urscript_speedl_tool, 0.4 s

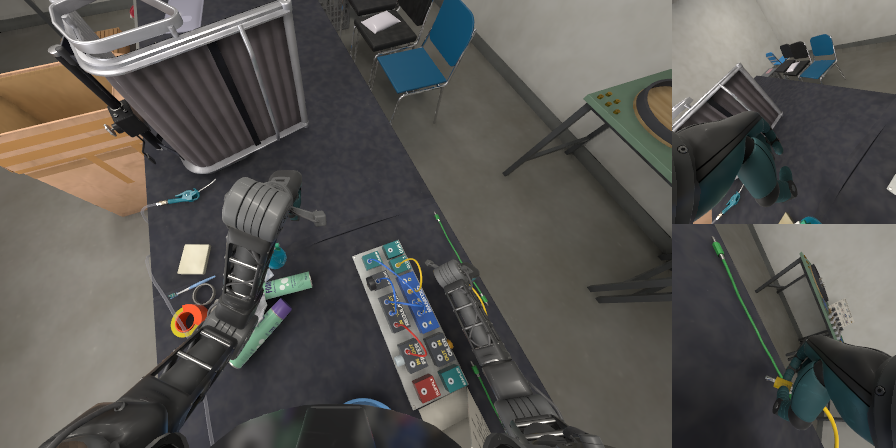R 477 881 107, 24 90 -35, 82 0 57, 2, tips 18 35 106, 18 58 107, 6 45 63, -10 42 56. L -91 476 235, 0 100 0, 0 0 -100, 11, tips 18 -28 106, 18 -65 107, 6 -43 75, -10 -41 66. Base. Head 0 69. Camera 955, 0 93 36, 100 0 0

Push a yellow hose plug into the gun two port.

speedl(in_tool([0.206, 0.041, -0.143, -0.18, -0.60, -0.26]), a=5) # right
rq_move(255) # right
set_thumb([0.000, 0.000, 0.000]) # right
set_index([0.000, 0.000, 0.000]) # right
set_middle([0.000, 0.000, 0.000]) # right
set_ring([0.000, 0.000, 0.000]) # right
speedl(in_tool([0.000, 0.000, 0.000, 0.00, 0.00, 0.00]), a=5) # left
rq_move(225) # left
set_thumb([0.000, 0.000, 0.000]) # left
set_index([0.000, 0.000, 0.000]) # left
set_middle([0.000, 0.000, 0.000]) # left
set_ring([0.000, 0.000, 0.000]) # left
set_base([0.000, 0.000, 0.000])
set_head([0.00, 0.00])
